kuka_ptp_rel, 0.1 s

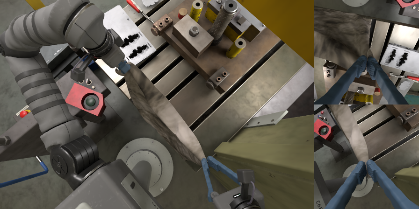R joints 142 48 -97 131 149 -70 -143, 322 -42 397, 19 51 -84, 92 -39 -3, 2. L joints 124 74 -75 121 -124 155 -8, 334 349 399, 15 -8 -99, 0 100 -8, 2. Camera 259 110 947, 13 14 -98, 74 -68 0

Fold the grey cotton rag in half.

R: PTP_REL {A1 0.37, A2 1.41, A3 0.78, A4 0.31, A5 0.20, A6 0.63, A7 0.00}
R: GRIP(3.5)
L: PTP_REL {A1 2.87, A2 0.76, A3 -1.40, A4 -0.69, A5 0.26, A6 0.64, A7 0.71}
L: GRIP(1.1)
